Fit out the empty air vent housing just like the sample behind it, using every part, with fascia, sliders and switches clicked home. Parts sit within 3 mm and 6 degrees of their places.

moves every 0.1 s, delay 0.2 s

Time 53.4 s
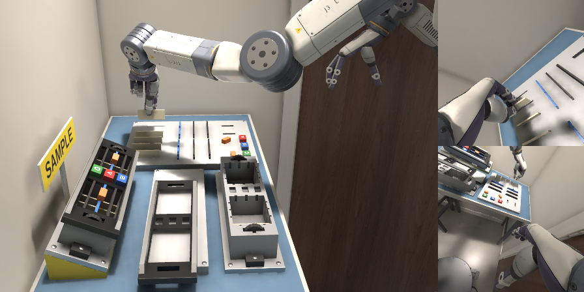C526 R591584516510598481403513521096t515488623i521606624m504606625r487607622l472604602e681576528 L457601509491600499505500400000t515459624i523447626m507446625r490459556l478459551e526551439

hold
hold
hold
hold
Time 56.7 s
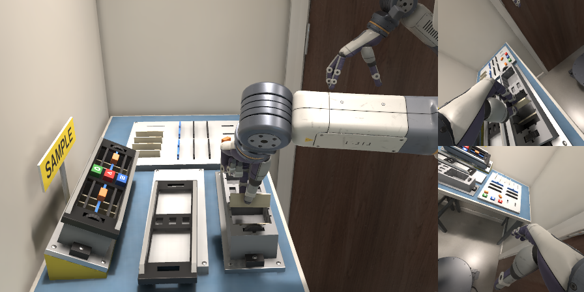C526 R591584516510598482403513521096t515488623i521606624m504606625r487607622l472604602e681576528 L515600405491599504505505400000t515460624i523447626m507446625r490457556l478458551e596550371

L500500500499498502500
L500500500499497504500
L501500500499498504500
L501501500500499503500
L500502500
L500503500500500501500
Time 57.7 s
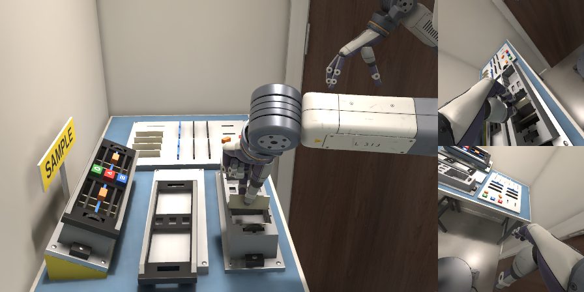C526 R591584516510598482403513521096t515488623i521606624m504606625r487607622l472604602e681576528 L514601405485599503507504400000t515460624i523447626m507446625r490457556l478458551e600551372

L498502500500500495500
L497502500500500495500
L498502500500500496500
hold
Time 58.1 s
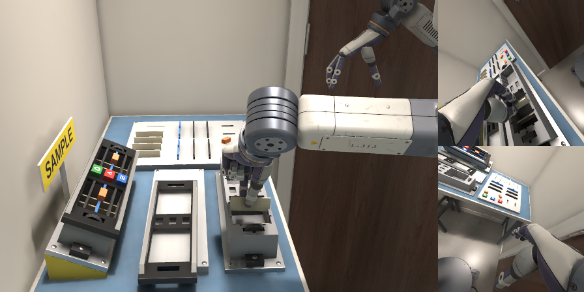C526 R591584516510598482403513521096t515488623i521606624m504606625r487607622l472604602e681576528 L515602405489599503507503400000t515460624i523447626m507446625r490457556l478458551e598550372

L500500500
hold
hold
hold
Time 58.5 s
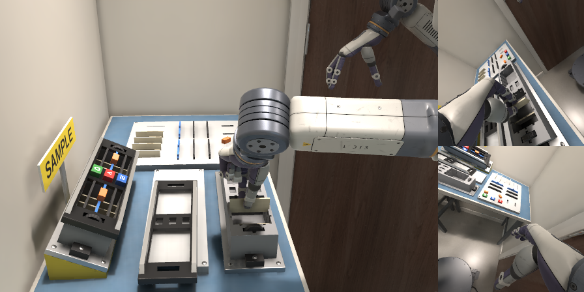C526 R591584516510598482403513521096t515488623i521606624m504606625r487607622l472604602e681576528 L514603405493600503507503400000t515460624i523447626m507446625r490457556l478458551e596550371

L500506500
L500511500
L500515500
L500514500
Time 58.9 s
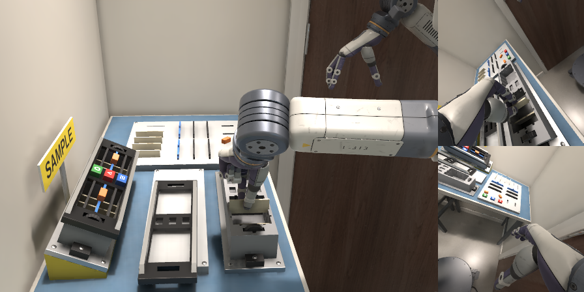C526 R591584516510598482403513521096t515488623i521606624m504606625r487607622l472604602e681576528 L514604405493600503507503400000t515460624i523447626m507446625r490457556l478458551e596550371

L500515501
L500514501t501491497i499506498m499505498
L500509500t500497499i500502499m500501499
Lt500501500i500499500m500499500
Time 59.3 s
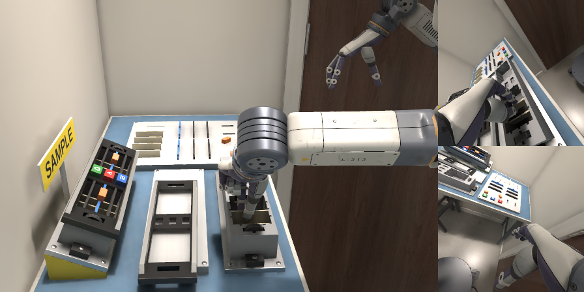C526 R591584516510598482403513521096t515488623i521606624m504606625r487607622l472604602e681576528 L514610405493600503507503400000t515460624i523447626m507446625r490457556l478458551e596552373

Lt500503500i500497500m500497500
Lt500505500i499495500m500495500
Lt500505500i500494500m500495500r500500503l500502504
Lt500503500i500496500m500497500r500501504l500501503
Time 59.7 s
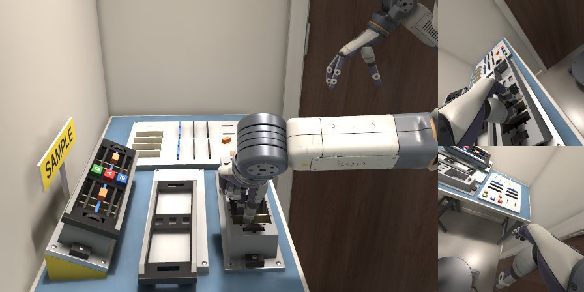C526 R591584516510598482403513521096t515488623i521606624m504606625r487607622l472604602e681576528 L514611405493600503507503400003t515462625i524445626m506444625r490457556l478458551e595553373

Lr500502507l501502505
Lr500501504
Lr500499503l500500502
Lt500502500i500501500r500500502l500500502
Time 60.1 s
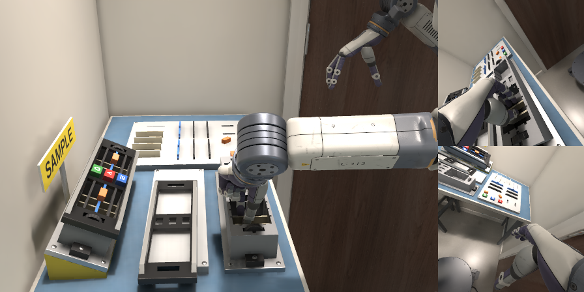C526 R591584516510598482403513521096t515488623i521606624m504606625r487607622l472604602e681576528 L514611405493600503507503400010t515465624i524440626m507440625r490459562l478460555e595553373

Lr500500502l501501502
Ll501501503
Lr500500502
Lr500501501
Lt501503501r500501501
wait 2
L501490500
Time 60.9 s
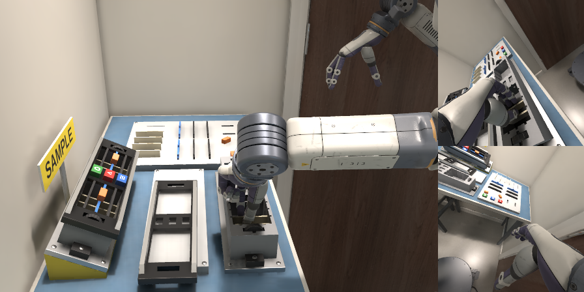C526 R591584516510598482403513521096t515488623i521606624m504606625r487607622l472604602e681576528 L514611405493600503507503400010t515465624i524441626m506440625r490460566l479461560e595553373

L500479500
L499471501t500501500
L497471505t499499500
L491478516
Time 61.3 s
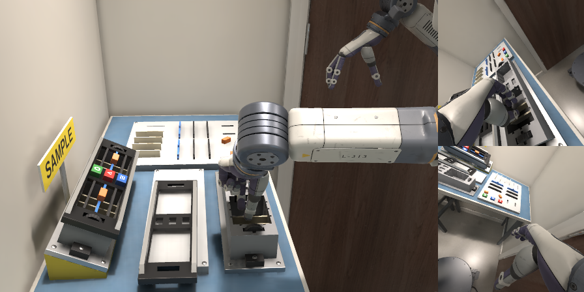C526 R591584516510598482403513521096t515488623i521606624m504606625r487607622l472604602e681576528 L514606405493600502507503400012t516468625i524441626m506440625r490460566l479461560e596552372

L483487527
L475497539
L471502546
L469504550
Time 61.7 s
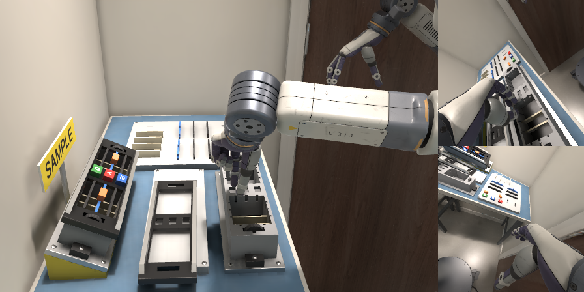C526 R592584516509598482403513521096t515488623i521606624m504606625r487607622l472604602e681576528 L510598413493600503507503400011t515467625i524441626m506440625r490460566l479461560e592550371

L469503551499500501500e459513520
L468504553
L469504552
L469504552500501500500
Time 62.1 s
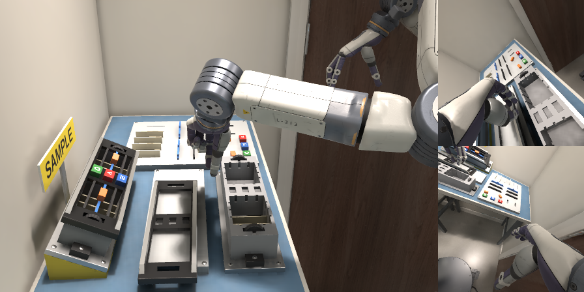C526 R591584516510598482403513521096t515488623i521606624m504606625r487607622l472604602e681576528 L498600433493600502507502400011t515467625i524441626m506440625r490460566l479461560e577555377

L468504551500501501500
L469504551
L469504551500500501500
L469503552
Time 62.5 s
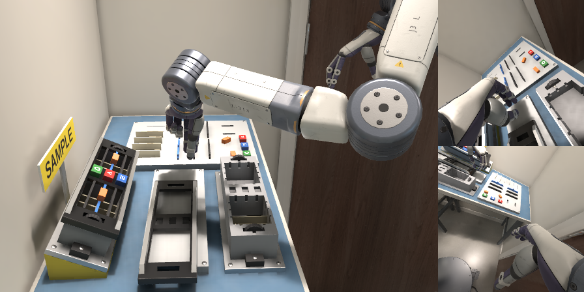C526 R591584516510598482403513521096t515488623i521606624m504606625r487607622l472604602e681576528 L485602453492600501506502400011t515467625i524441626m506440625r490460566l479461560e559558387

L468503552
L469504552500500501500
L469504552499500501500
L469504552
